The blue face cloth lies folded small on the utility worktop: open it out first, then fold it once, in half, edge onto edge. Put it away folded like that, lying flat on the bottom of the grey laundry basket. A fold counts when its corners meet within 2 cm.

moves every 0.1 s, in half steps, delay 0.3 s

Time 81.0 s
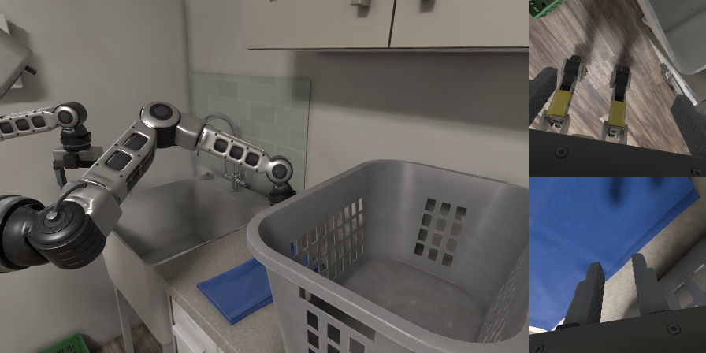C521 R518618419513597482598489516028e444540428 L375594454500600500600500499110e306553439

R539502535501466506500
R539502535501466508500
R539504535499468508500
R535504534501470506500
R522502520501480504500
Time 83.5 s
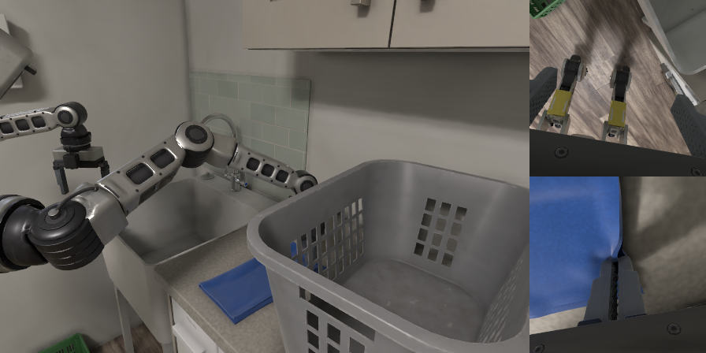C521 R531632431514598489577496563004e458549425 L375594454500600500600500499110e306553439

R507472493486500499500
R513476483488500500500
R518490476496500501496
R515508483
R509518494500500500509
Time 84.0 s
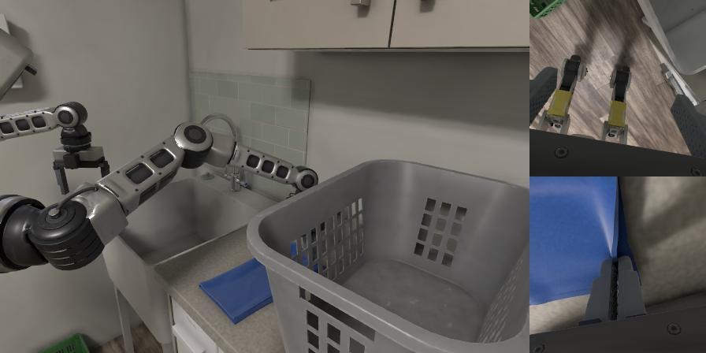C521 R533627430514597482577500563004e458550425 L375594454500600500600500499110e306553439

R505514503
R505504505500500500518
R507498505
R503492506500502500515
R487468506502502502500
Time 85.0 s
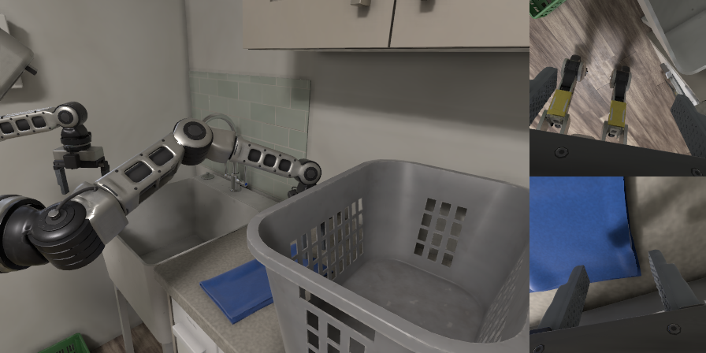C521 R529621430511598485578500563058e455545424 L375594454500600500600500499110e306553439

hold
hold
R505528493500506500500
R508552488500510500500
R508552490
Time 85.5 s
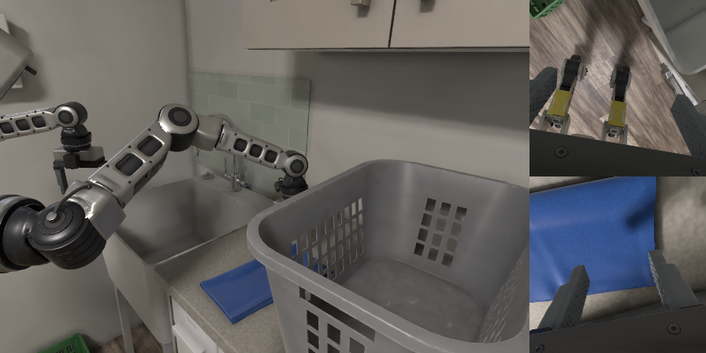C521 R522619432509599489578500563058e451540425 L375594454500600500600500499110e306553439

R504538497
R500530498
R498528500502500500488
R495518497
R493506493500500500490
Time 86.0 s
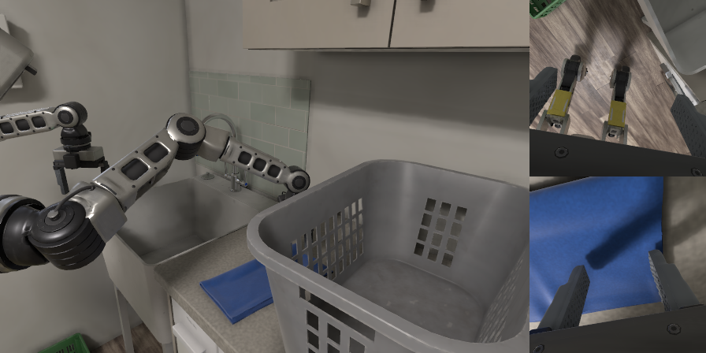C521 R523630431508599488580500560058e454546426 L375594454500600500600500499110e306553439

R491506494
R491506494498500500490
R488506492500502500490
R488506492500502502490
R488506492498500502490
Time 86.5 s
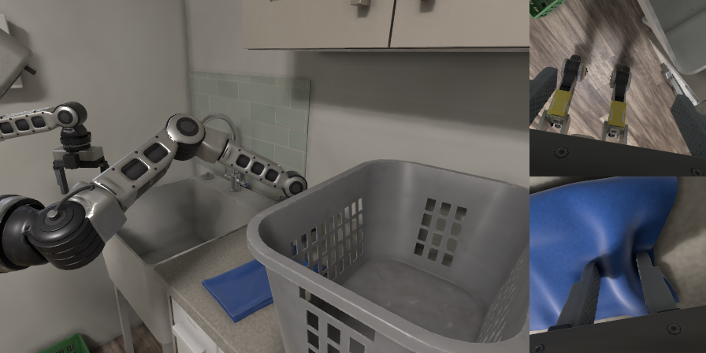C521 R522632430509599489580500560026e453545426 L375594454500600500600500499110e306553439

R490506492498500502492
R488506490500500502492
R490506492500500500495
R493506493498500500495
hold
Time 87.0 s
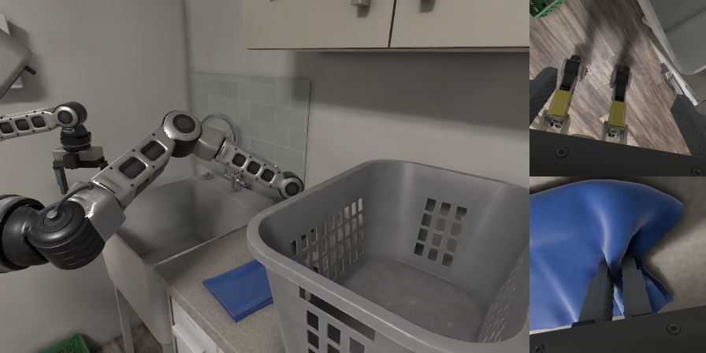C521 R519632428509599489580499559010e451544426 L375594454500600500600500499110e306553439

R498506498
hold
hold
R498502498 L500496500
R498488498e506480497 L500484500e500482500
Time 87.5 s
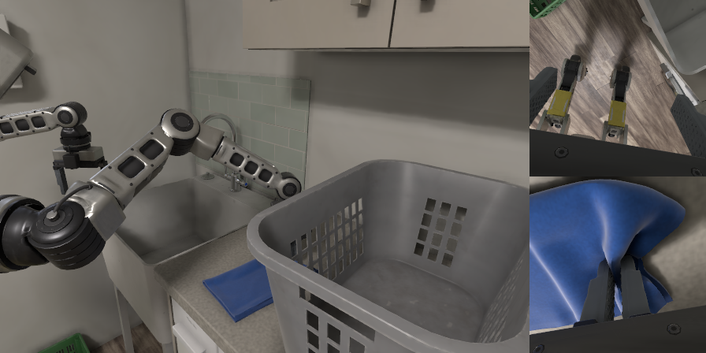C521 R519632427509599489580499559009e451543426 L375594454500600500600500499110e306553439

R498470498e506462497 L500466500e500464500
R500456498e502454498 L500452500e500454500
R500448498e498454498 L500448500e502454500
R500450500e498456498 L502452500e502456500
R500458500e500460500 L502460500e500460500
R500464500e502462500 L500464500e500460500
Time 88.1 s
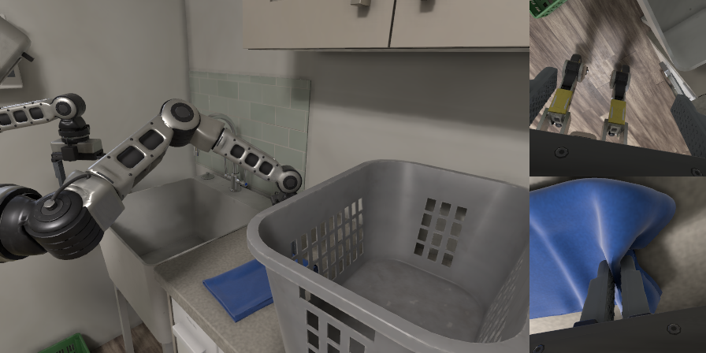C521 R518625427508599489581500559009e451534426 L375586454500600500600500499110e306544439

R500472502e504466501 L500472500e498466502
R500486500e504480501 L500486500e498480502
Re502496502
hold
hold
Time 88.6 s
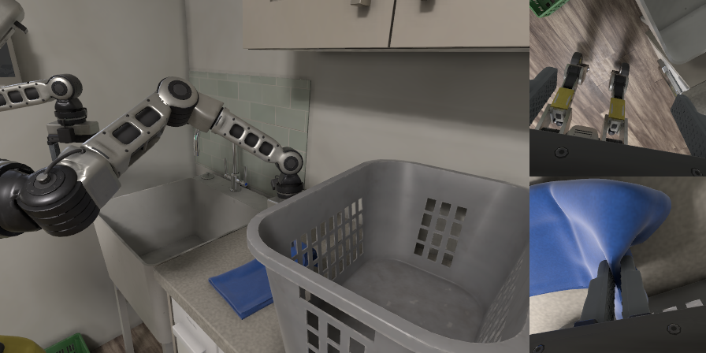C521 R518614427508599488581500559009e451525426 L375576454500600500600500499110e306535439

hold
hold
hold
hold
R482454493504500509500
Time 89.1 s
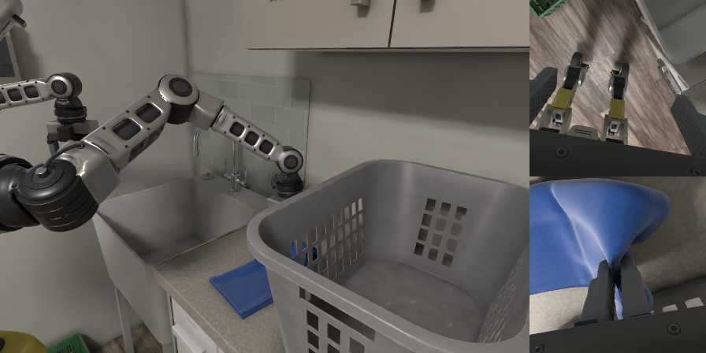C521 R518615427508599488581500559009e451525426 L375576454500600500600500499110e306535439

R465408484508500519500
R455388478511500524500
R455390476509500525500
R458390479509500525500
R462390483508500523500
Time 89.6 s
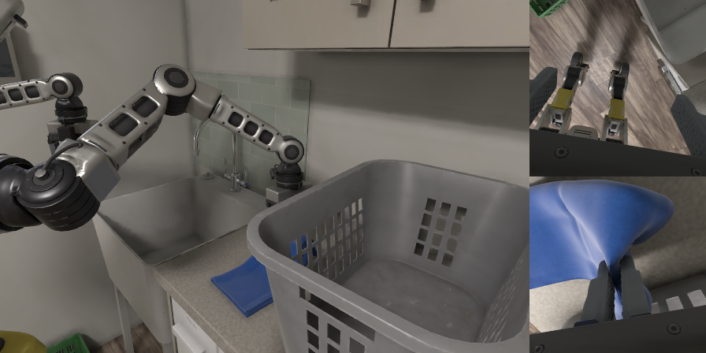C521 R513602425500600493580504559009e449513420 L375576454500600500600500499110e306535439

R471386485512500510500
R477386486516500497500
R482384489516500489500
R486384492517500485500
R489384494517500485500
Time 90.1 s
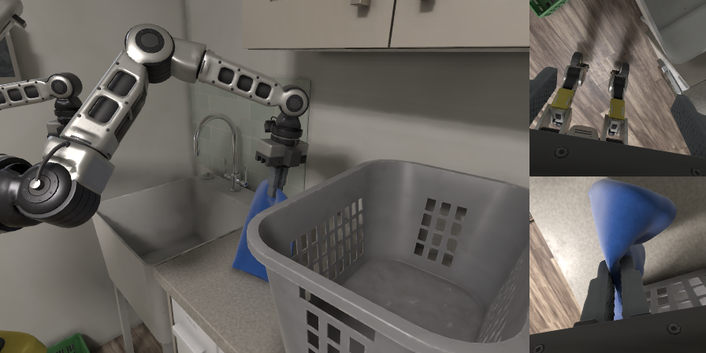C521 R504572420486599504579509560008e441497408 L375576454500600500600500499110e306535439

R491384494518502487500
R491384494519502484500e461480477
R491384494519500484500e464484480
R491384496517500485500e473490485
R494386491519500484500e482490481
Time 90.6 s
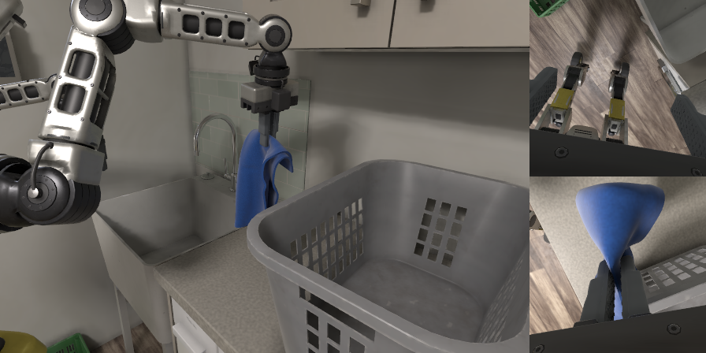C521 R500541418499598520580489559008e428488398 L375576454500600500600500499110e306535439

R505400483519500484500e492488469
R519418472519502482500e505486462
R543442457517502483500e519492472
R561462446517502481500e533496482
R577482433516502479500e546502485
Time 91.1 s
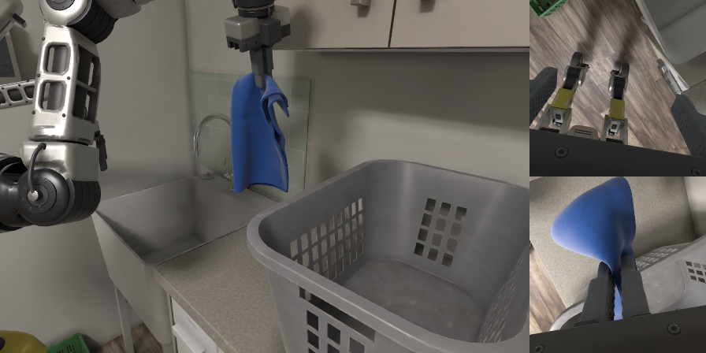C521 R500511414514592537576467555008e425485391 L375576454500600500600500499110e306535439

R586492425516502479500e556506482
R589496420516502479500e565508476
R589496420516502479500e570512471
R589498422514502479500e575518466
R587498423514502479500e574522458
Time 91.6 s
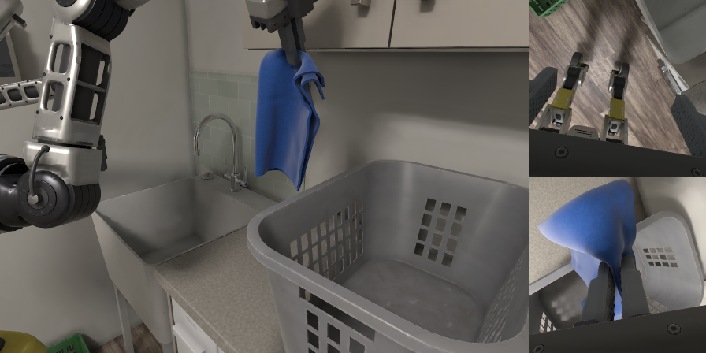C521 R518504398530582550569446547008e438485385 L375576454500600500600500499110e306535439

R582502426516502479500e570526461
R570510430515502481500e563530468
R548530440501500492500e553530478
R523548451487500505500e540526485
R501566461478498514500e527522503
